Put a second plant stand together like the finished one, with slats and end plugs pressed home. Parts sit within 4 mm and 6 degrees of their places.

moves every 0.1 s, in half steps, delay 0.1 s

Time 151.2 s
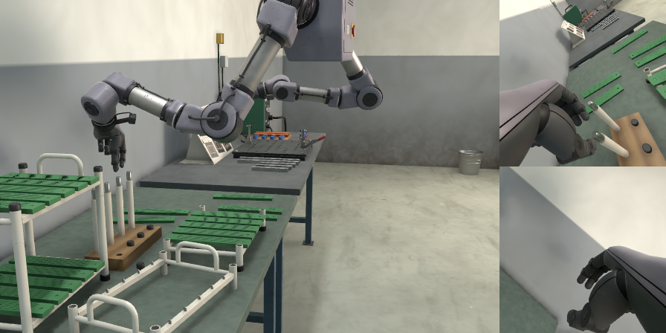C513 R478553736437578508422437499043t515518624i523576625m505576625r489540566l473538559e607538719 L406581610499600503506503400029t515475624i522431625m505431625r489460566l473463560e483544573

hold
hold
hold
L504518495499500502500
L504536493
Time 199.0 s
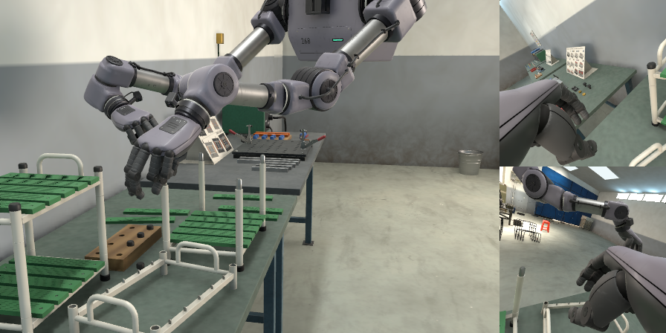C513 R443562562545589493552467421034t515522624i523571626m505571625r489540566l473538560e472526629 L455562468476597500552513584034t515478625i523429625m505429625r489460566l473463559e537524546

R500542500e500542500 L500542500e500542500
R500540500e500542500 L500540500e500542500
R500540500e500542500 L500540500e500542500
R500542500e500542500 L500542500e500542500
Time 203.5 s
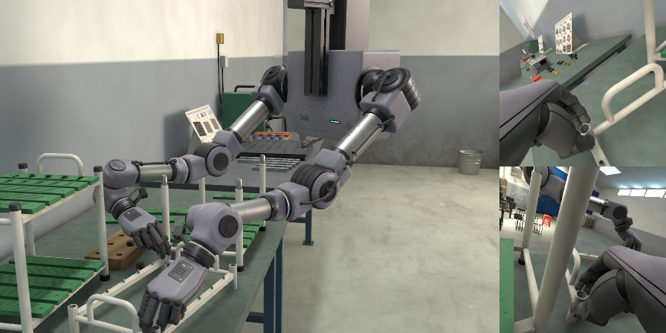C513 R444626561545589493552467421016t515531625i522561626m505563625r489540566l473538560e472579628 L457626468476597500552513584016t515469625i522438626m505439625r489460566l473463559e538579546

Rt500499500m500496500 Lt500495500i500501500m500505500
Rm500495500 Lt500498499i500503499m500501499
Rt500503500m500500499 Lt502483494i499510496m500507496r500500499l500500499
Rt501518495i499491498m500494497r500500499l500500499 Lt504469486i499517493m500514492r500500497l500500498
Rt503530488i499485495m500488494r500500497l500500497 Lt505460479i498522490m500519490l500500497
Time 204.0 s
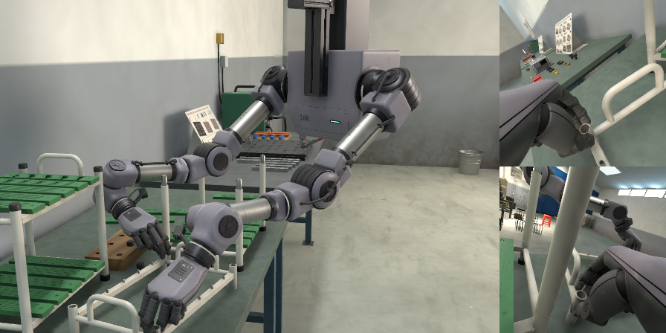C513 R444626561545589493552467421015t515531625i522562625m505560625r489540566l473538560e472579628 L457626468476597500552513584011t515466624i522440625m505441625r489460565l473462558e538579546

Rt503529487i499484494m500486493 Lt505464482i498521491m500517491r500500497
R500496500t504529487i499483493m500485493r500500497l500500497 L500496500t505473488i499517494m500513494r500500497l500500498
R501480498t505530487i499482493m500484492r500500497l500500498 L500480500t506474489l500500498
R501460498t506532485i498481492m500483491l500500498 L498460499r500500497l500500498
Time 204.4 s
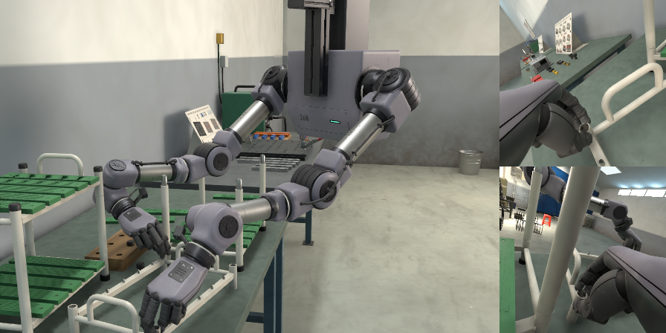C513 R444625562545589493552468421010t514535624i522561625m505560625r489540562l473538556e472580628 L457626468476597500552513584010t514465624i522439626m505441625r489460561l473462555e539579546

R499450497t506536481i498480491m500482490r500500497l500500498 L496448499499500502500t506470486i498519492m500515492l500499498
R497452497t507538480i498479491m500481490l500501498 L496450499t506466483i498522490m500517491r500499497l500499498
R498468499i498480491r500501497l500501498 L498468499t507463480i498524489m500518490l500499498
Rl500501498 Lr500499498
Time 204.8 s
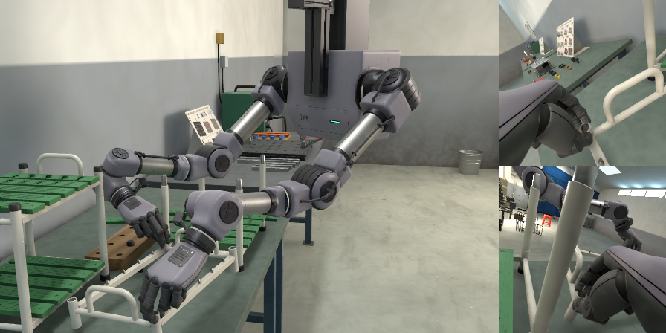C513 R444616562545589493552468421009t514535624i522560625m505559625r489540559l473538554e473581629 L457616468475597500552513584009t514465624i522439626m505442625r488459558l473462553e538579546

Rr500501498l500501498 Lr500499499l500499499
R499498497 Lr500499499l500499499
hold
Rr500501499l500501499
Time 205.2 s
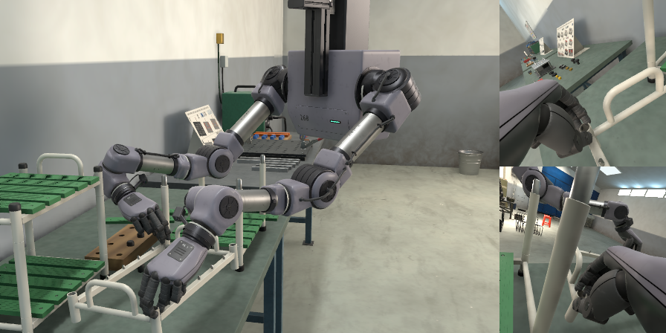C513 R444616562545589493552468421009t514535624i522560625m505559625r488541557l472539551e473581629 L457616468476597500552513584009t514464623i522439626m505442625r488458556l472460551e538579546

R499494497 L500494500
R499482497e498484499 L500482500e500486500
R499464497e500466500 L500464500e500468500
R497448497e500454500 L498448499t508464481r500499500l500499500e500454500
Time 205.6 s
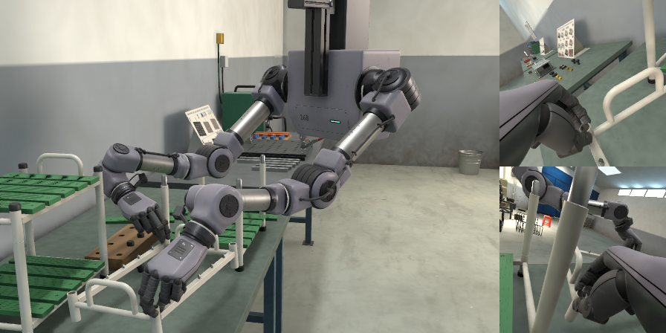C513 R445614562545589494552468421009t514535624i522560625m505559625r488542556l472540551e473577629 L457614468476597500552513584009t514464623i522439626m505442625r488458556l472460551e538576546

R497442497e500454500 L498442499e500454500
R498446499e500456500 L498446499e500454500
R499450497e500456500 L498450499e500456500
R499456497e500458500 L498456499e500458500
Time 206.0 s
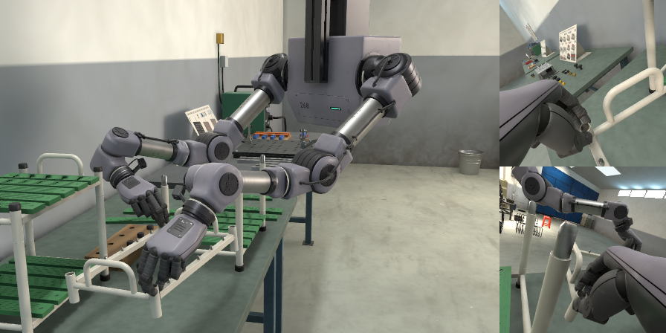C513 R444602562545589493552468421009t514535624i522560625m505559625r488542556l472540551e473568629 L457603468476597500552513584009t514464623i522439626m505442625r488457556l472460551e538566546

R499456497e500458500 L500456500e500458500
R499462497e500458500 L500462500e502460501
R499476497e500464500 L500476500e502468501
hold
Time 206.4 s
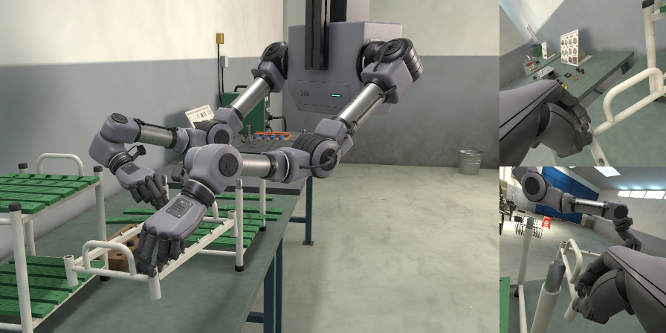C513 R444594562545589493552468421009t514535624i522560625m505559625r488542556l472540551e472559628 L457594468475597500552513584009t514464623i522439626m505442625r488457556l472460551e538558546

R500498500
Lt509464481i498525489
hold
hold
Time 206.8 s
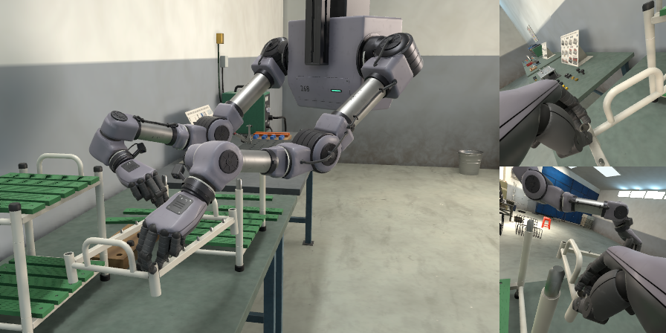C513 R444594562545589493552468421009t514535624i522560625m505559625r488542556l472540551e473559629 L457594468476597500552513584009t514464623i522439626m505442625r488457556l472460551e538557546

R501476485500498500500 L508476488499498502500
R503454472499496502500 L518454477499496502500
R504438461499494504500 L524438466499494504500
R505436460499494504500 L526434466499492504500
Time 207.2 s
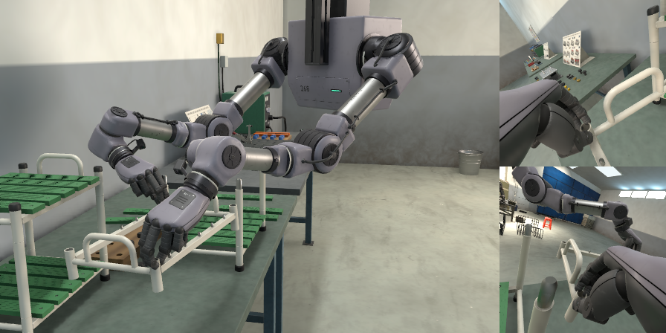C513 R445589559544589494554468422009t514535624i522560625m505559625r488542556l472540551e472555625 L460588465475597499551514585009t515464623i522439626m505442625r488457556l472460551e540557544

R506436462499494504500 L527434469499492504500
R506436462497494503500t508538480i498479491r500501500 L527434469501494504500
R507434460497494501500 L528434467501494504500
R507434460499494502500 L526436466499492504500
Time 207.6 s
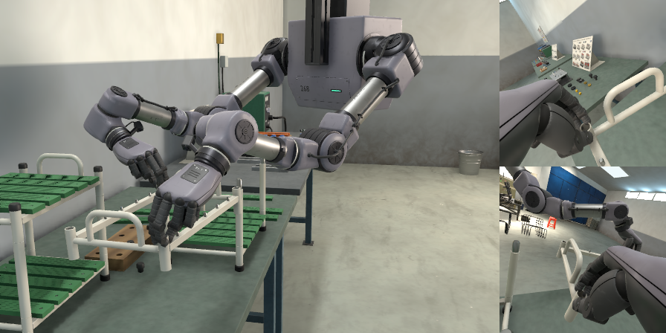C513 R446576551542591495559469425009t515535624i522560625m505559625r488543556l472540551e471547618 L465575458472596498546516587009t515464623i522439626m505442625r488457556l472460551e542555539

R507432460499494504500 L527434469499492504500
R505434460499494504500 L525434468499494504500
R504440461499494502500 L525438470499494504500
R504448468497496501500 L521448475499494502500
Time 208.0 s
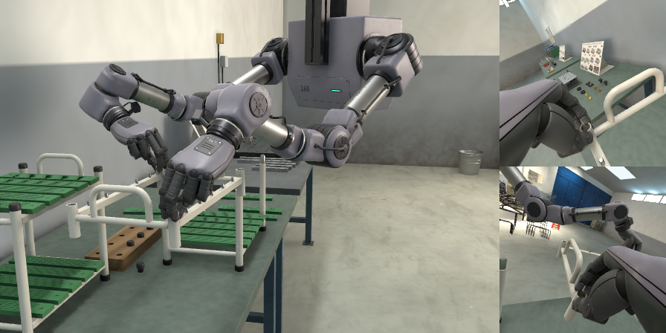C513 R448562543540592497563470428009t515535624i522559625m505559625r488543556l472540551e470534611 L471562451470595495541517589009t515464623i522439626m505442625r488457556l472460551e543551534

R502468482497498501500 L513468485
hold
R501496498
R499496497 Lt508465481i498526487
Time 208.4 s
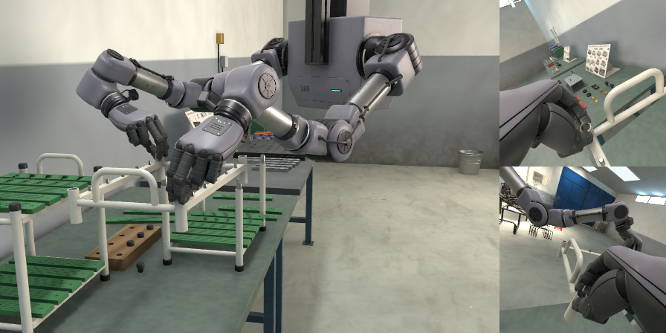C513 R448557540539592498565470430009t515535624i522559625m505559625r488543556l472540551e470530610 L474557449470595495540518590009t515464624i522439626m505442625r488457556l472460551e543549532

hold
hold
hold
B497497500
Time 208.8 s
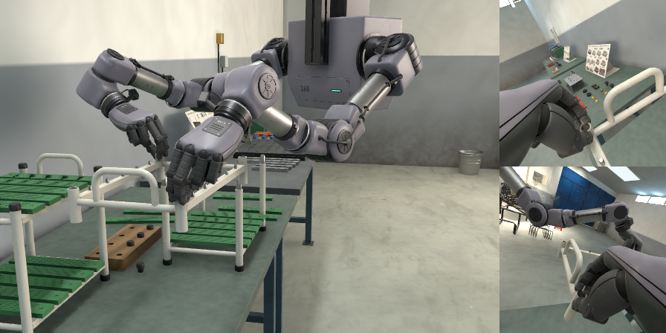C513 R448557540539592498565470430009t515535624i522559625m505559625r488543556l472540551e470530609 L474557449470595495540518590009t515464623i522439626m505442625r488457556l472460551e543549532

B492491501
B486485502
B480478503
B474472504
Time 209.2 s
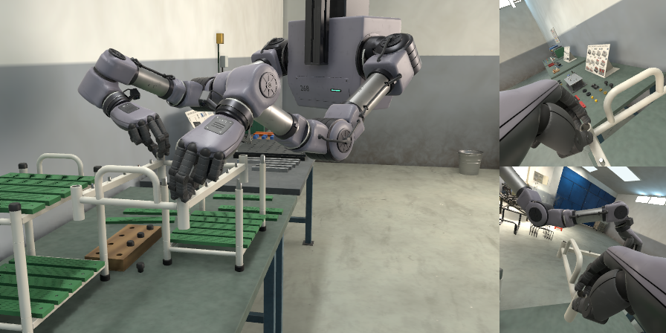C513 R449557545539592498565470430009t515535624i522559625m505559625r488543556l472540551e470530617 L475557454470595495539518590009t515464623i522439626m505442625r488457556l472460551e544549539

B468467504
B464462505
B461459505
B457454506
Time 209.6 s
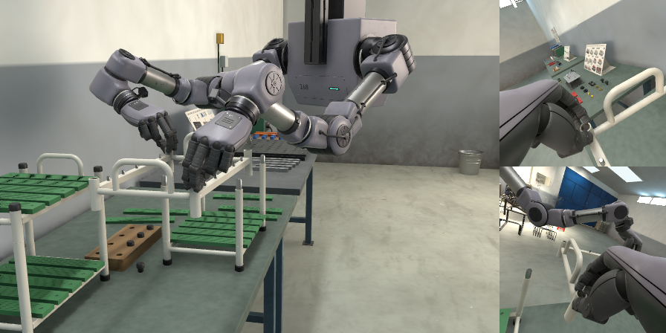C513 R452557564540592498566470431009t515535624i522559625m505559625r488543556l472540551e472530637 L479557473470595494538518591009t515464623i522439626m505442625r488457556l472460551e547549561

B455452506
B452449507
B452448507
B451447507
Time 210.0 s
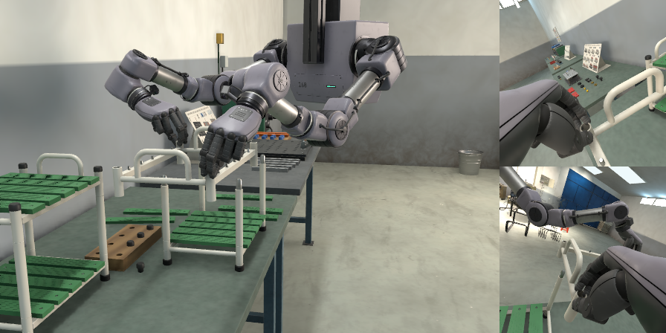C513 R455557590539592499567470432009t515535624i522559625m505559625r488543556l472540551e474530664 L483557500470595494536518592009t515464623i522439626m505442625r488457556l472460551e550549589

B451447507
B452449507
B452449507
B455452506
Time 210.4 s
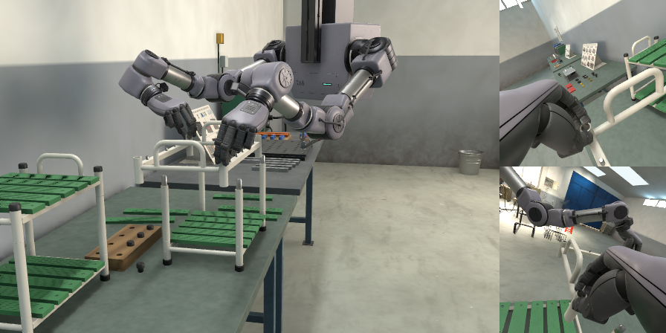C513 R458557618539592500568470433009t515535624i522559625m505559625r488543556l472540551e475530692 L488557528470595493534518592009t515464623i522439626m505442625r488457556l472460551e553549619

B459456505
B462460505
B467465505
Rt508538480i498478490m500483491 B471469504
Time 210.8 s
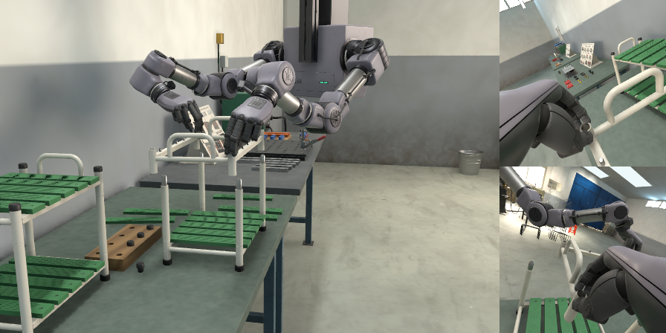C513 R459557642539592500570470434009t515535624i522559625m505559625r488543556l472540551e476530715 L491557552470595493533518593009t515464623i522439626m505442625r488457556l472460551e555549643

B477475503
B481480503
Lt508465482 B487487502
B494494501
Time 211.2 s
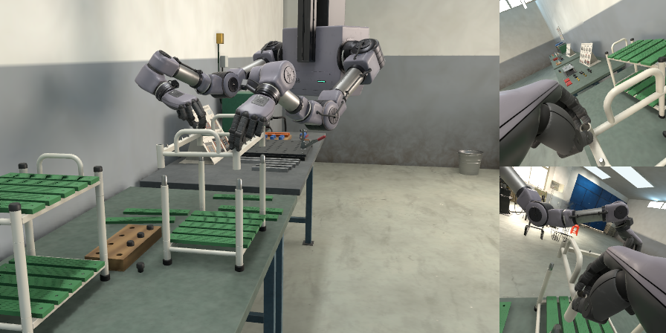C513 R460557654539592501570470435009t515535624i522559625m505559625r488543556l472540551e476530726 L493557565470595492532518593009t515464623i522439626m505442625r488457556l472460551e556549655

hold
hold
hold
R500498500
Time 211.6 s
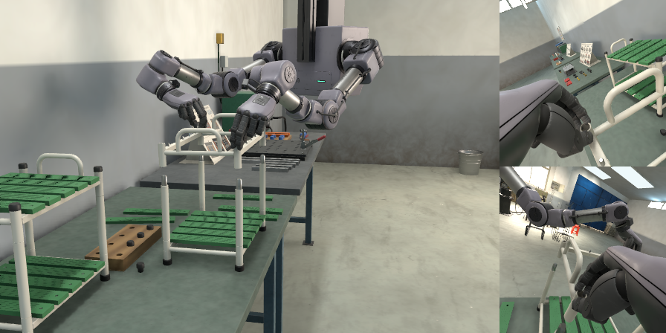C513 R460557655539592501570470435009t515535624i522559625m505559625r488543556l472540551e476530726 L493557566470595492532518593009t515464624i522439626m505442625r488457556l472460551e556549655

hold
hold
R500506500499500502500 L502508501
R499516502 L505518504499500504500
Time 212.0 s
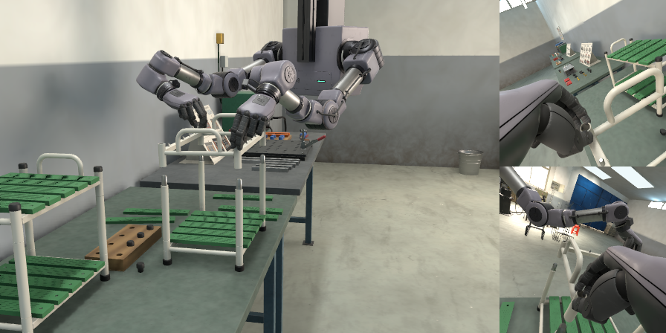C513 R461557655539592501570470435009t515535624i522559625m505559625r488543556l472540551e477530726 L493557566470595492532518593009t515464624i522439626m505442625r488457556l472460551e556549655

R501520503499500504500 L507524504499498504500
R501518503 L505520504501498504500
R500510500499500502500 L502510501
L500502500
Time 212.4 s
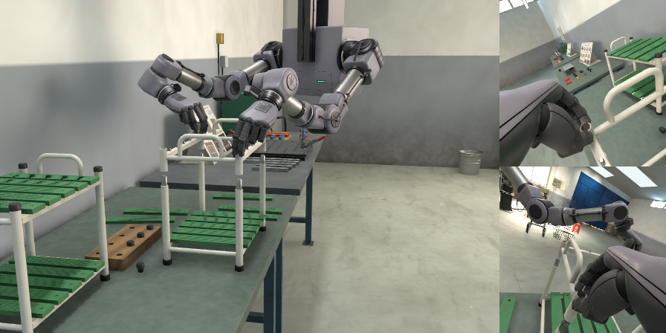C513 R461562656537593500571472436009t515535624i522559625m505559625r488543556l472540551e478533727 L495562567468594492531518593009t515464624i522439626m505442625r488457556l472460551e558553656

R499496497500500500500 L498498499
R498496499
R498498499
R499502497 L499500497
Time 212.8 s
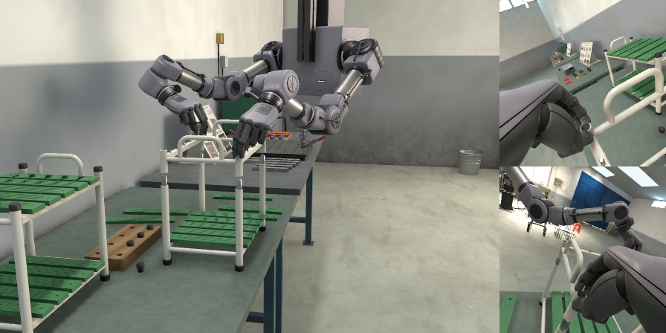C513 R461562656537593501572472436009t515535624i522559625m505559625r488543556l472540551e478533727 L494562567468594492531518593009t515464624i522439626m505442625r488457556l472460551e558553656

R499506497 L499506497
R499508497 L499510497
R498510499 L498510499
R498512499 L500510500t508466482i498527486m500516491
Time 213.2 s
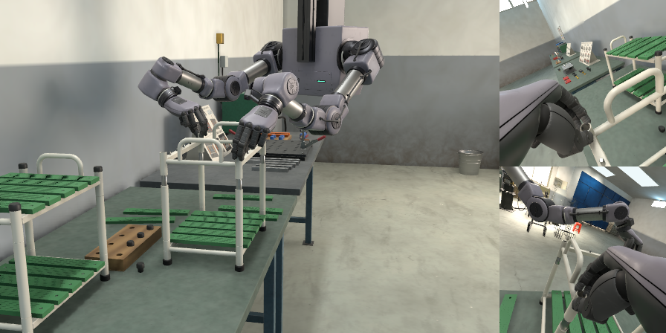C513 R461564656537593501572472436009t515535624i522559625m505559625r488543556l472540551e478533727 L494564567468594492531518593009t515464624i522439626m505442624r488457556l472460551e559554657

R499510497 L500510500
R499506497 L501506498
hold
hold
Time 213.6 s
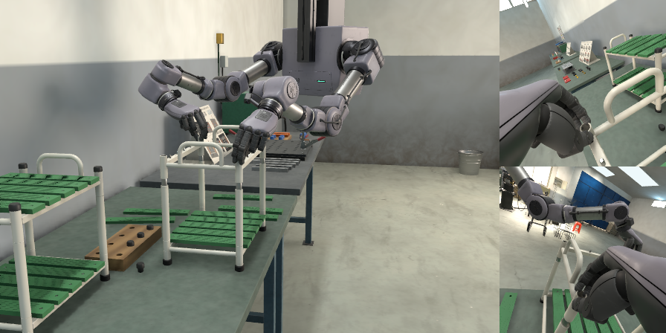C513 R461566656537593501572472436009t515535624i522559625m505559625r488543556l472540551e478533727 L494566567468594492531518593009t515465624i522440626m505443624r488457556l472460551e559555657

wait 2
L498496499
R499496497
L498494499
hold
L498496499
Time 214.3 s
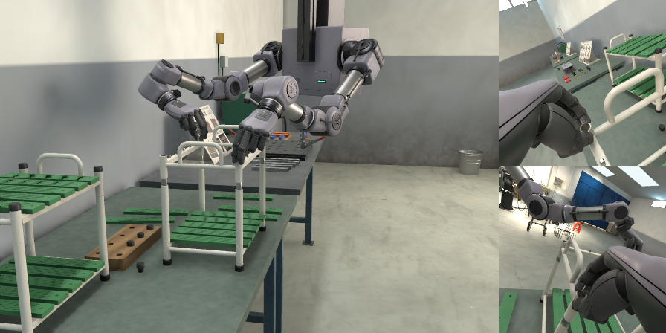C513 R461566656537593501572472436009t515535624i522559625m505559625r488543556l472540551e478533727 L494566567468594492531518593009t515465624i522440626m505443624r488457556l472460551e559554657

hold
R499498497 L498498499
R499506497 L498506499
R499514497 L500514500
R499516497 L500518500
R499516497 L500518500
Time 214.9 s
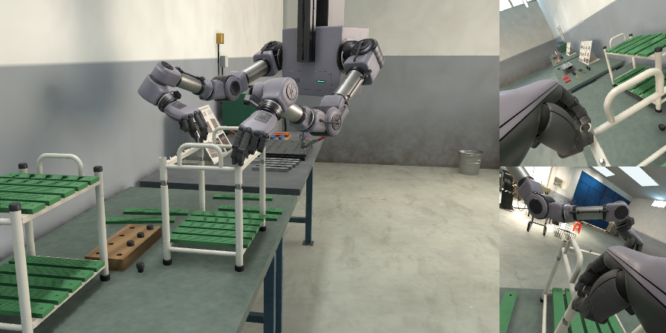C513 R461568656537593501572472436009t515535624i522559625m505559625r488543556l472540551e478533727 L494568567468594492531518593009t515465624i522440626m505443624r488457556l472460551e559555657

R499514497500502500500 L498514499
R499512497 L500512500
L500506500
hold
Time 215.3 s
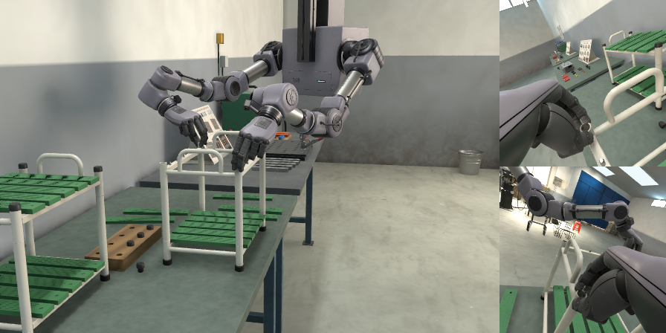C513 R460571655537593501572472436009t515535624i522560625m505559625r488543556l472540551e478533727 L494571567468594492531519593009t515465624i522439626m505443624r488457556l472460551e560556658

hold
Rt506529487i499483493m500487494 Lt505473488i498521491m500512494
R500502500t502510497i500494498m500495498 L499500502t502491497i499507497m500504498
Rt500499500i500501500m500501500 Lt500501500i500499500m500499500
hold
R500502500m500501500 Lt500501500
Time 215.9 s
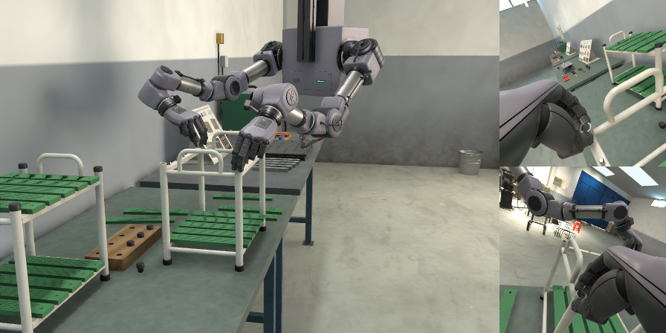C513 R460571655537593501572472436013t515532624i522561626m505560625r488543556l472540551e478533727 L494571567468594492531518593012t515466624i522437626m505441625r488457556l472460551e560556658

Rt500500499i500500499m500501500 Li500500499m500500499
Rt500498500i500502500m500503500 Lt501503500i500498500m500498500
R500496500t500494500i501506500m500506500r500499503l500499502 L500498500t501507500i501494500m500493500r500501503l500501502
R500476500t500492500i501509500m500507500r500498506l500499504 L500486500t501510501i501493500m500491501r500501505l501502505
R500456500t500495500i501505500r500497507l500499505 L500472500t500509501i500496500m500494501r500501505l501502506
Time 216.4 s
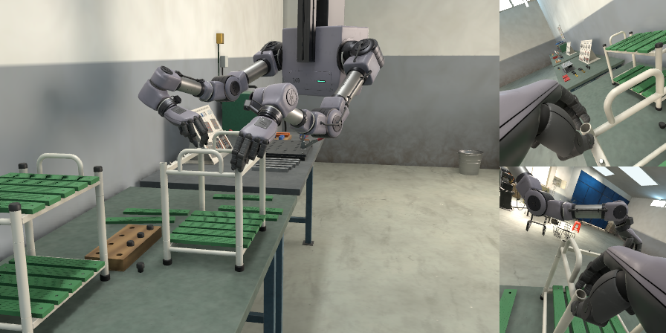C513 R460570655537593501571472436022t515528624i522566625m505565625r488542557l472540552e478533727 L494570567468594492531518593022t516471624i522433626m505436625r488457558l472460552e559556658

R500448500i500501500r500498506l500499505 L501464498t499503501i500499500r500501505l500502505
R499454502i500498500r500499504l500499504 L500466500499500502500t499499500i500501500r500501504l500501503
R486480512502506501500l500499503 L504476514496498507500r500502504l500500502
R468508525501514503500t500498500i500502500m500502500l500499502 L509488530492494512500t500500499i500499500m500499500
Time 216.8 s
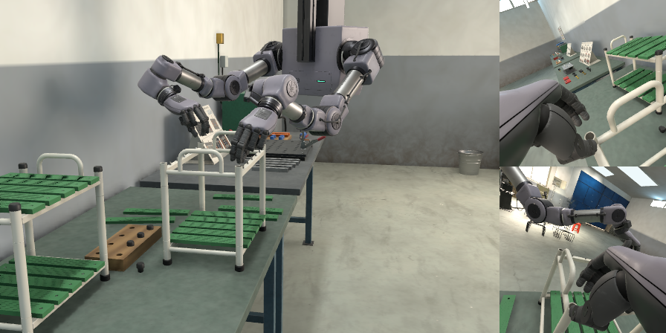C513 R460560655536593500571472435029t515525624i522569625m505568625r489540565l473538558e477533727 L494563567466594492530519593030t515476625i522431626m505432626r489459564l473463558e559555658

R453526548503524505500t500495500i501506500m500506500r500500501 L532504550488492517500t500504500i500496500m500495500l500500501
R444532562506530506500t500492500i501509500m500509500 L556510560482494522500t500507500i501493500m500493500
R445536570508532507500t500491500i501508500m500509500 L577520565477498518500
R451540572508532509500t500494500m500505500 L584528564477502511500
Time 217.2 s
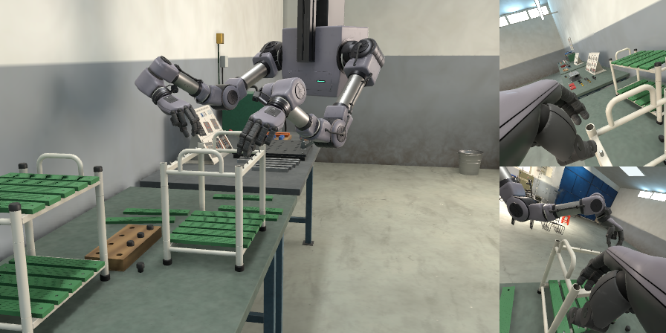C513 R449565666532595497559477422042t515519624i523576625m505576625r489540566l473537559e475547737 L502563577455587479523533592039t515480624i523426626m505426626r489460566l473462560e572573669

R461542574509530511500 L582532563477508505500
R469542576511530512500 L582534565479512501500
R479544575511530512500 L578534570478514497500
R488548576511530512500 L572532574478518495500
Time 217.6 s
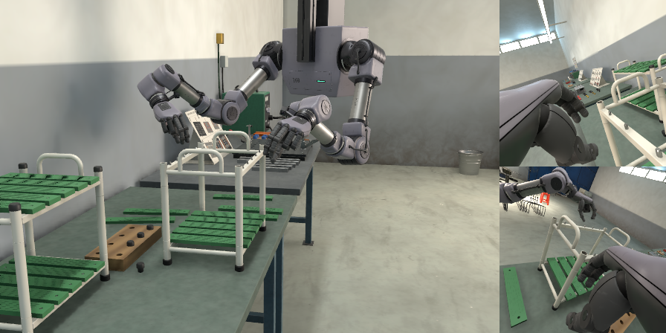C513 R441574682524597497541487410050t515514624i523579625m505579625r489540566l473537559e477562750 L519570590451581468526549583043t515482624i523424626m505425626r489460566l473462560e596586683

R497548575511530512500 L567530579479522493500
R505548575511530512500 L564530582478524491500
R512548571509530511500 L558530586478526489500
R519546571509530511500 L553530589481528487500
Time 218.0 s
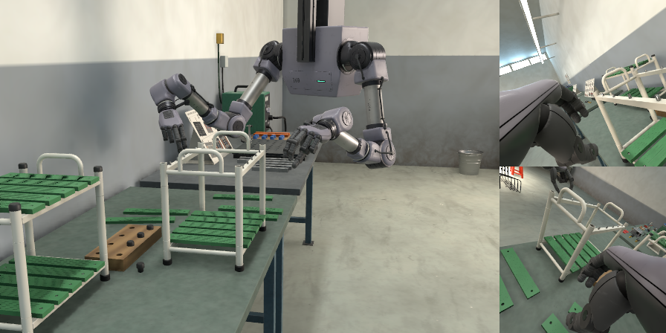C513 R441584698515599499520496402050t515514624i523579625m505579625r489540566l473537559e485576765 L533576607451578462541559569043t515482624i523424626m505425626r489460566l473462560e622587696

R526540569509530511500 L548530590483530488500
R529534566506530513500 L545530588483532488500
R533524566502530513500 L545530588485532489500
R536512562500530513500 L543530586487530489500
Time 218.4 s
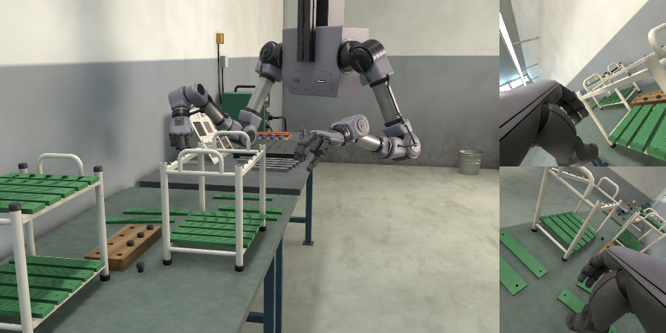C513 R446592712506600501498502400050t515514624i523579625m505579625r489540566l473537559e498586779 L543582626450578462560563550043t515482624i523424626m505425626r489460566l473462560e646580706

R532502550497524510500 L536528571488526492500
R524496537498518506500 L526522550491520495500
R510494520499510504500 L513514525
hold
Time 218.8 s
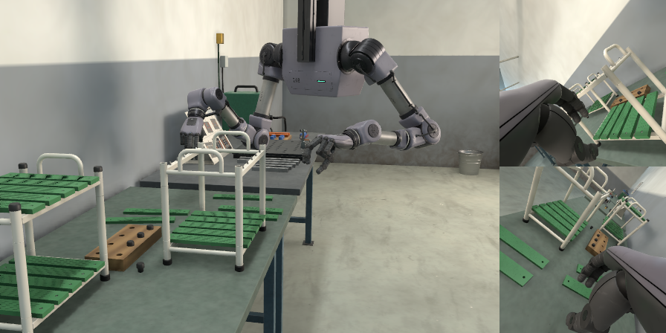C513 R452593722499600499481499402050t515514624i523579625m505579625r489540566l473537559e507589787 L550586640448578465570563535043t515482624i523424626m505425626r489460566l473462560e658571711

hold
L500500500
hold
hold
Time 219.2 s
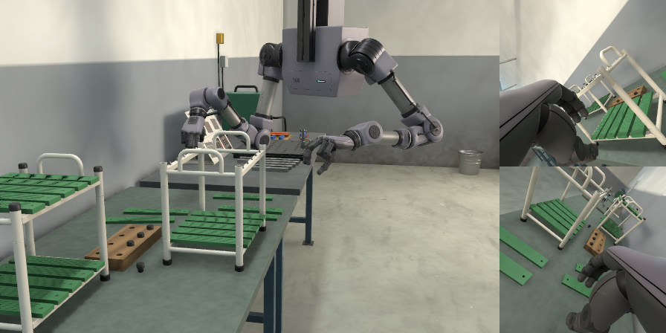C513 R451592722499600499481499402050t515514624i523579625m505579625r489540566l473537559e507589787 L550587640448578465570563534043t515482624i523424626m505425626r489460566l473462560e659571711

L500502500
R500502500
hold
hold
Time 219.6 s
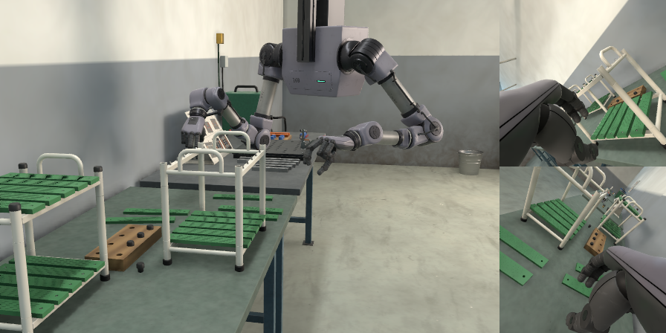C513 R452593722499600499481499402050t515514624i523579625m505579625r489540566l473537559e507589787 L550587640448578465570563534043t515482624i523424626m505425626r489460566l473462560e658571711

hold
R500494500 L499496502
R502482501e497482501 L499482502e501482498
R500464500e497466501 L500466500e503464497
R500454500e496456499 L501452498e504452493
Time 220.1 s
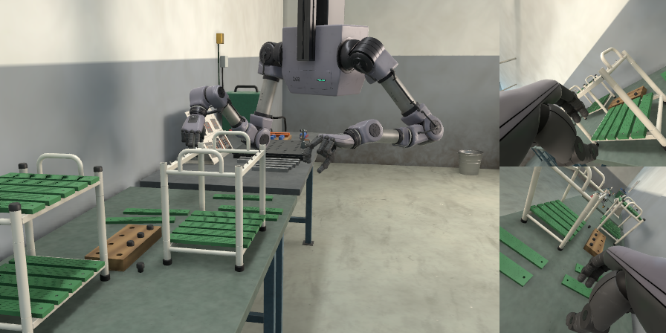C513 R452588723499600499481499402050t515514624i523579625m505579625r489540566l473537559e507586787 L550583640448578465570563534043t515482624i523424626m505425626r489460566l473462560e659567710

R500450500e494456498 L500450500e504454493
R500454500e496458499 L500454500e504456495
R500466500e501460503 L500466500e499460504
R500482500e507468504 L500482500e494472511
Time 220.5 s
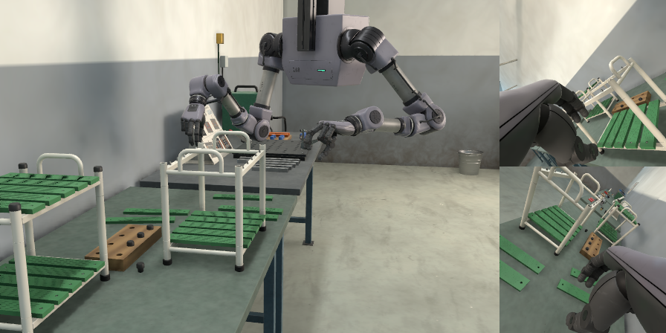C513 R452579722499600499481499402050t515514624i523579625m505579625r489540566l473537559e507577786 L550574640448578465570562534043t515482624i523424626m505425626r489460566l473462560e659558710

hold
hold
hold
hold
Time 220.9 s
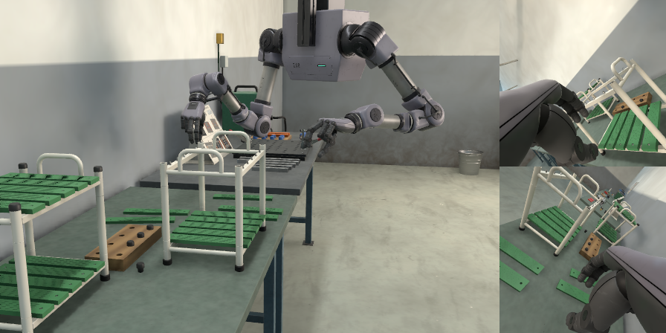C513 R452579723499600499481499402050t515514624i523579625m505579625r489540566l473537559e508575787 L550573640448578465570563534043t515482624i523424626m505425626r489460566l473462560e659557711

hold
R500500500 B499505500
B495514500
B490525499
B485535499
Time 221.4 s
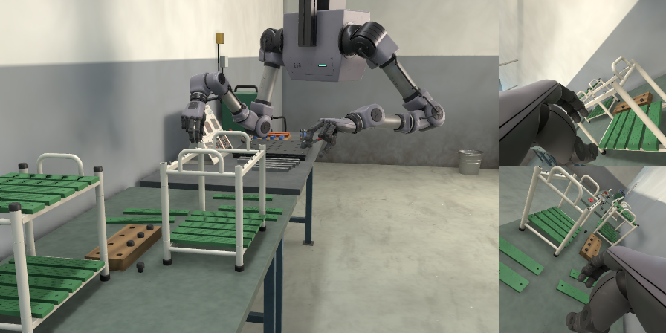C513 R455578721499600499481499402050t515514624i523579625m505579625r489540566l473537559e513575785 L553573638448578465570563534043t515482624i523424626m505425626r489460566l473462560e663557709

B482545499
B479553499
B477559498
B475562498
